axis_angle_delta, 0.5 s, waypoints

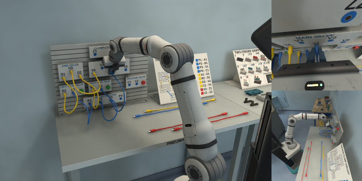R 567 -452 244, 37 -51 -78, -81 -59 0, 13. Base. Camera 149 679 606, 22 -90 -37, -97 -24 0

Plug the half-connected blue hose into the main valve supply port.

position: 0.8 -1.0 0.0; rotation: -0.76 -0.60 -0.24 0.2; gripper: 0.0
base: -0.1 0.0 0.0
